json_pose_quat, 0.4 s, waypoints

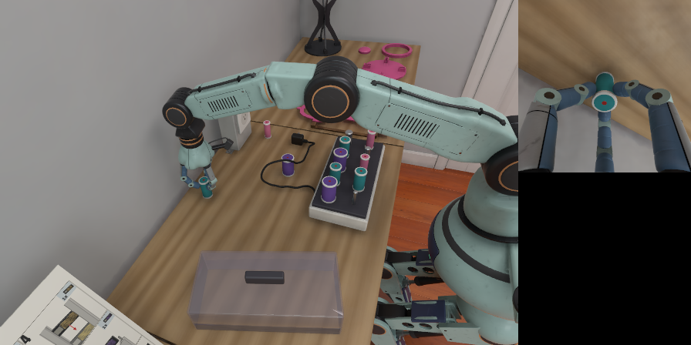R 654 98 54, 0 0 -100, -14 99 0, 25, tips 0 -21 146, 18 10 145, -17 10 145. Base. Camera 193 627 716, 34 -64 -69, -92 -39 -9
{"arm": {"position": [0.654, 0.098, 0.054], "rotation": [0.002, -0.068, 0.998, -0.001], "gripper": 0.025, "thumb": [0.000, -0.021, 0.146], "index": [0.018, 0.010, 0.145], "middle": [-0.017, 0.010, 0.145]}, "base": [0.000, 0.000, 0.000]}

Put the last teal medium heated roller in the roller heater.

{"arm": {"position": [0.652, 0.097, 0.060], "rotation": [-0.001, -0.064, 0.998, -0.002], "gripper": 0.010, "thumb": [0.000, -0.006, 0.139], "index": [-0.001, 0.000, 0.135], "middle": [0.001, 0.000, 0.136]}}
